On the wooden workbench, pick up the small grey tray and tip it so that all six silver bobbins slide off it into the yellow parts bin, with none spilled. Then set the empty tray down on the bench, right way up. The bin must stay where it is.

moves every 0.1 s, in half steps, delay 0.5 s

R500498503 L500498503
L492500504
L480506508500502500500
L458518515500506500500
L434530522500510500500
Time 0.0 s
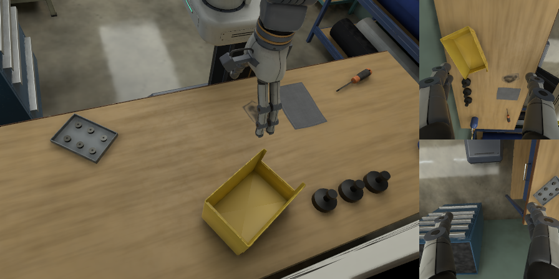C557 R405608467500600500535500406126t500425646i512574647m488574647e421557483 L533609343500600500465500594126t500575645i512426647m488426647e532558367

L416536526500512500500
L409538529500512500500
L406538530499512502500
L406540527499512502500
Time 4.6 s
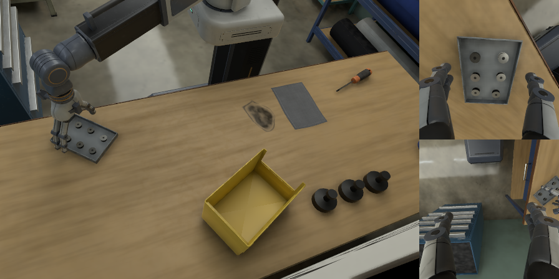C557 R405608467500600500535500406126t500425646i512574647m488574647e421557483 L423693373499600500540500592126t500575645i512426647m488426647e441628391

hold
hold
Lt500492500i500509500m500509500
Lt500488500i500512500m500512500
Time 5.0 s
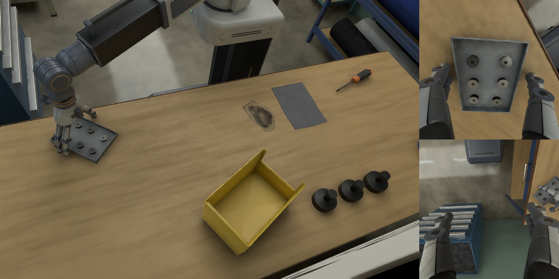C557 R405608467500600500535500406126t500425646i512574647m488574647e421557483 L423697373499600500540500592126t500575645i512426647m488426647e441631391

Lt500489500i500511500m500511500
Lt500491499i500511499m500511499
Lt500496502i500503501m500504501
Lt500482504i500514503m500514503
Lt500466504i500524503m500524503
Lt500462502i500529502m500529502
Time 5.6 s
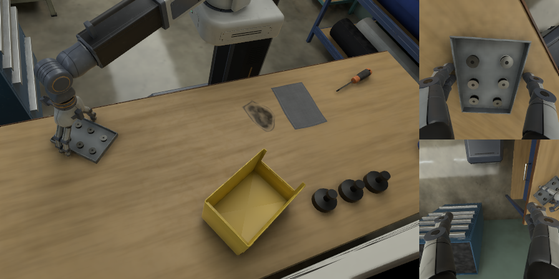C557 R405608467500600500535500406126t500425646i512574647m488574647e421557483 L423697373499600500540500592114t500566646i512436647m488436647e441631391

Lt500460500i500531500m500531500
Lt500460499
L502496501
L502490501
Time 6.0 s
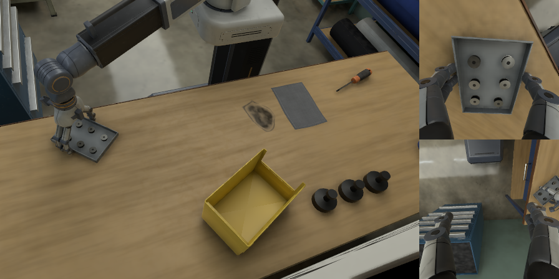C557 R405608467500600500535500406126t500425646i512574647m488574647e421557483 L423697373499600500540500592110t500565646i512438647m488438647e441631391

L502478501
L500466503
L500458503
L500454503
L503454502
L503460502
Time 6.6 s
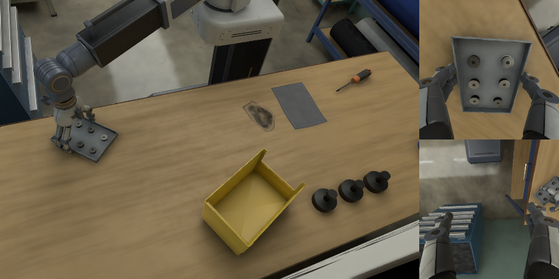C557 R405608467500600500535500406126t500425646i512574647m488574647e421557483 L423696373499600500540500592108t500564646i512438647m488438647e441630391

L502472501
hold
hold
hold
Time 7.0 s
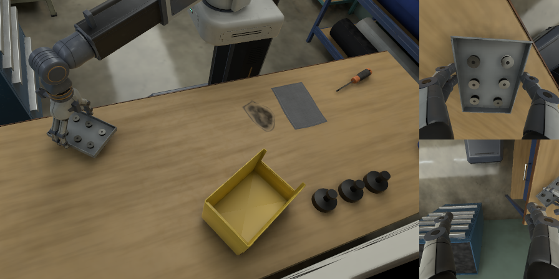C557 R405608467500600500535500406126t500425646i512574647m488574647e421557483 L423687373499600500540500592108t500564646i512438647m488438647e441623391

hold
L509486497500498500500
L520474489500492500500
L539456476500482500500
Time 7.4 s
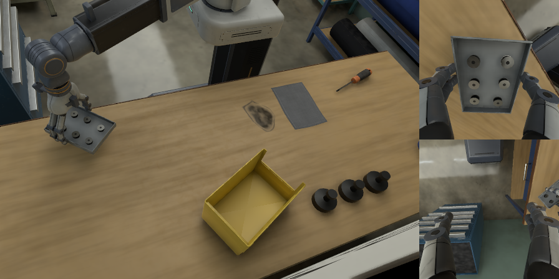C557 R405608467500600500535500406126t500425646i512574647m488574647e421557483 L423684373499600500540500592108t500564646i512438647m488438647e441620391

L558444465500476500500
L576442453500474503500
L587446446502474504500
L590454441501474506500
L590458441499476504500
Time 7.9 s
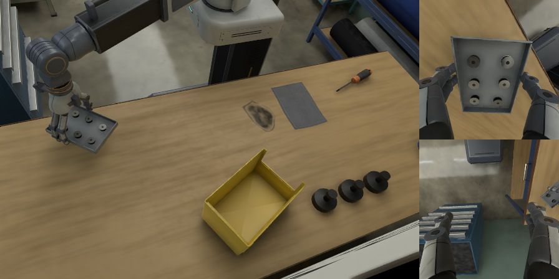C557 R405608467500600500535500406126t500425646i512574647m488574647e421557483 L427679370499600500534500594108t500564646i512438647m488438647e445616389

L592466442501478506500
L594470439500478507500
L597472438500478507500
L598472439499480509500i500532501m500532501
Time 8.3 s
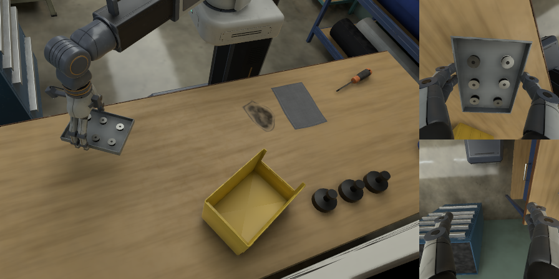C557 R405608467500600500535500406126t500425646i512574647m488574647e421557483 L444668359496600500515500599108t500564646i512438647m488438647e461607380

L598474439499480509500
L597476441499480512500
L596478440498482513500
L596478440496482512500
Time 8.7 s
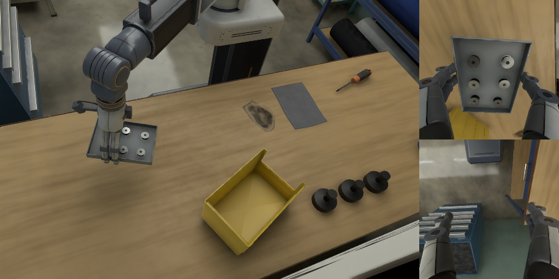C557 R405608467500600500535500406126t500425646i512574647m488574647e421557483 L464662347491600500499500600108t500564646i512438647m488438647e480602370

L596478440496480512500
L594478442497480515500
L597478441495480518500
L600478441492480519500
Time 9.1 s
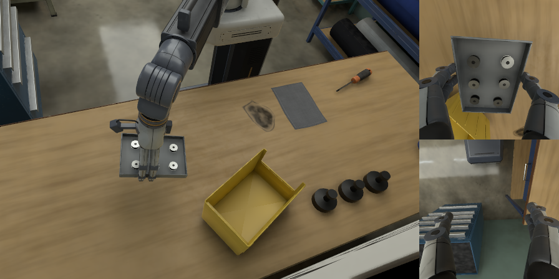C557 R405608467500600500535500406126t500425646i512574647m488574647e421557483 L485658334482598497485500599108t500564646i512438647m488438647e501599360

L602480442492480519500
L596480443491480523500
L580478451488480528500
L563476466485482531500
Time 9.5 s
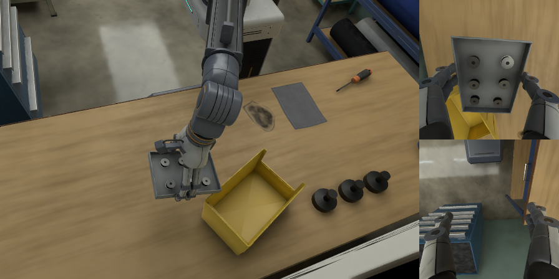C557 R405608467500600500535500406126t500425646i512574647m488574647e421557483 L505654321472596492471500596108t500564646i512438647m488438647e523597352

L547474484483484532500
L537474499483486532500
L529476508482488533500
L525480513480490532500
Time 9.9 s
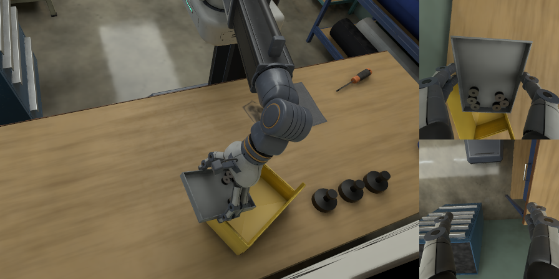C557 R405608467500600500535500406126t500425646i512574647m488574647e421557483 L525650309458589480457500590108t500564646i512438647m488438647e547597346

L524482514480492532500
L526484516480492532500
L526486516479492534500
L527490517477494533500
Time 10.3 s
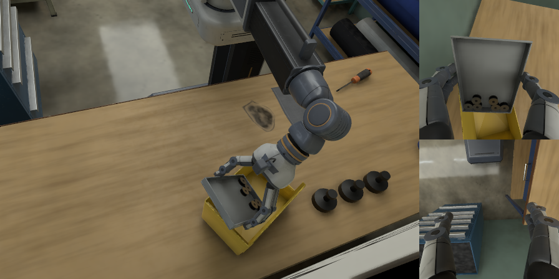C557 R405608467500600500535500406126t500425646i512574647m488574647e421557483 L533645307442573465448500585108t500564646i512438647m488438647e562601353

L527494517477494533500
L528496519477494533500
L527496521477496533500
L528496522477498533500
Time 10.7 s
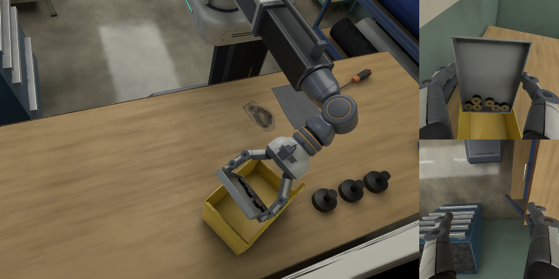C557 R405608467500600500535500406126t500425646i512574647m488574647e421557483 L538642309430552451443500582108t500564646i512438647m488438647e572610363

L528500522475498532500
L528502522475498532500
L528504522477500533500
L526506523477500533500
